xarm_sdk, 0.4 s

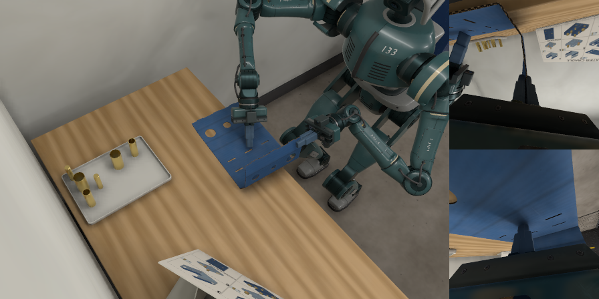R 561 -44 18, 32 55 -77, -88 48 -3, 0. L 489 91 115, 100 -6 1, 5 92 38, 1. Base. Camera 1135 513 1099, -37 -44 -82, -80 60 4
right.set_servo_cartesian([561.3, -44.2, 17.6, -178.1, 39.4, -117.6])
right.set_gripper_position(0)
left.set_servo_cartesian([488.6, 90.8, 114.7, 89.2, 67.5, 85.9])
left.set_gripper_position(10)
base.move(0.0, 0.0, 0.0)

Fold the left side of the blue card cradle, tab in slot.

right.set_servo_cartesian([557.0, -44.8, 4.9, -179.3, 37.9, -118.1])
left.set_servo_cartesian([488.0, 60.5, 108.8, 89.8, 41.4, 86.4])
left.set_gripper_position(0)
base.move(0.1, -0.1, 0.0)
